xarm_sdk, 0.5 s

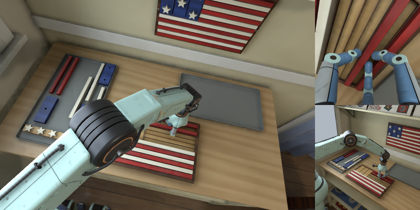R 475 -418 870, -7 2 -100, 99 -8 -7, 23, tips 0 -23 147, 14 11 144, -14 11 144. Base. Camera 160 -308 1647, 47 -3 -88, 14 -99 10
arm.set_servo_cartesian([475.3, -418.2, 870.3, -175.9, -0.6, 85.6])
arm.set_gripper_position(136)
arm.move_thumb(0.0, -23.3, 146.8)
arm.move_index(13.6, 10.5, 143.8)
arm.move_middle(-13.8, 11.0, 143.9)
base.move(0.0, 0.0, 0.0)

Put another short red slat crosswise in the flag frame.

arm.set_servo_cartesian([478.8, -408.4, 898.3, -176.0, -0.6, 87.1])
arm.set_gripper_position(189)
arm.move_thumb(0.0, -24.0, 147.0)
arm.move_index(19.6, 11.5, 145.8)
arm.move_middle(-19.8, 12.0, 145.9)
base.move(0.1, 0.1, 0.0)
